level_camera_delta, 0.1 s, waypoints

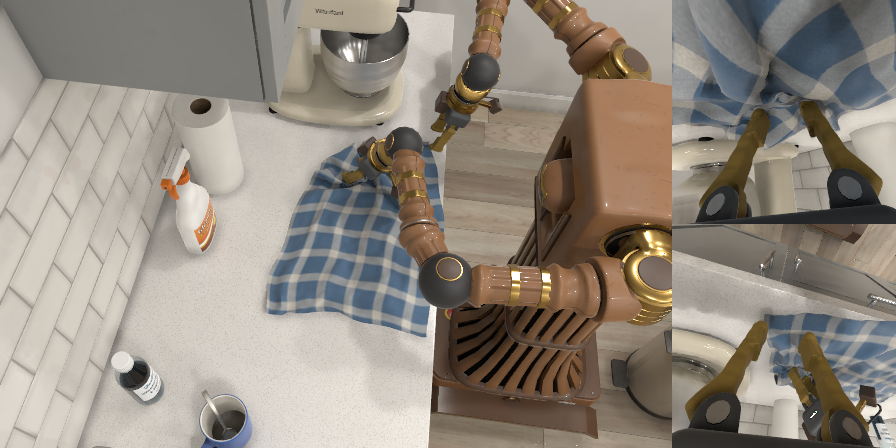R 235 1051 859, -25 97 3, -14 0 -99, 41. L 53 1097 798, -40 85 34, -64 0 -77, 39. Camera 1118, 0 86 51, 100 0 0

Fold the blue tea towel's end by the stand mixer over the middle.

R499500501500501500500 L495485505500500500501
